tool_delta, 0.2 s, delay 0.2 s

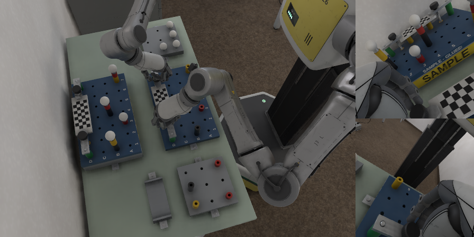R -80 858 613, 0 100 -1, 100 0 10, 27, tips 15 29 134, 26 72 136, 7 72 135, -11 43 71. L -32 858 439, 0 100 2, 95 -1 31, 27, tips 15 -28 134, 26 -71 136, 7 -73 135, -11 -44 71. Base. Camera 946, 0 89 46, 100 0 0

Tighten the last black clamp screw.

R500500500500501485496t500502500i500497499m500498499r500500500 L501501500501498485497t500501500i500502500m500507500r500500500 B500500500
